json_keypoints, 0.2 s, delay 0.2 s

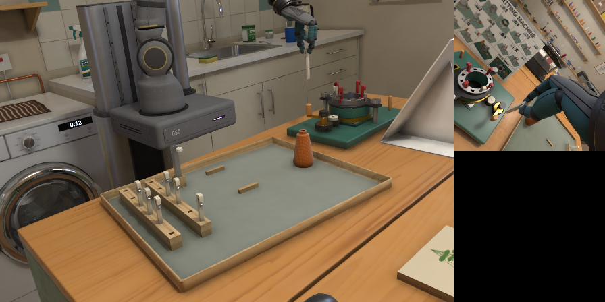R 401 253 1104, 3 0 -100, 100 0 3, 2, tips 13 29 104, 13 48 106, 6 38 54. Base. Camera 1102 -629 1264, -72 59 -36, 66 75 -9
{"arm": {"points": [397.6, 253.3, 1223.5, 390.2, 253.3, 1103.2, 412.1, 253.4, 1103.9], "thumb": [12.7, 28.6, 104.5], "index": [13.4, 48.5, 105.8], "middle": [5.5, 37.7, 54.0]}, "base": [0.0, 0.0, 0.000]}

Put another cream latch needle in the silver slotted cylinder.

{"arm": {"points": [405.7, 344.5, 1183.5, 401.3, 341.4, 1063.2, 419.2, 350.1, 1064.0], "thumb": [13.6, 36.2, 102.4], "index": [14.6, 40.6, 103.5], "middle": [5.5, 37.2, 53.5]}, "base": [0.1, 0.1, 0.000]}
